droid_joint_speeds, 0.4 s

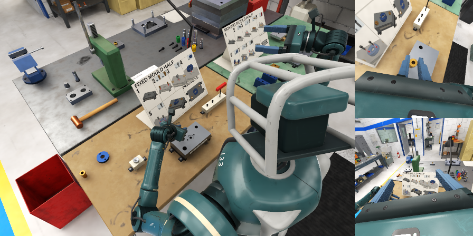R joints 15 64 65 135 -80 89 14, 302 -358 533, 93 34 -16, 36 -93 8, 110. L joints 34 12 -45 106 -129 72 -17, 435 -86 132, 19 -72 -67, -96 -27 1, 21. Torso joints 465. Base. Camera -10 322 948, 48 -41 -77, -68 -73 -3

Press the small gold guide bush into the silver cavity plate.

[0.00, -0.01, 0.00, 0.00, 0.00, 0.00, 0.00, 0.00, 0.04, -0.19, -0.15, -0.20, -0.04, -0.07, -0.09, 0.90, 0.001, 0.000, 0.000, 0.000]
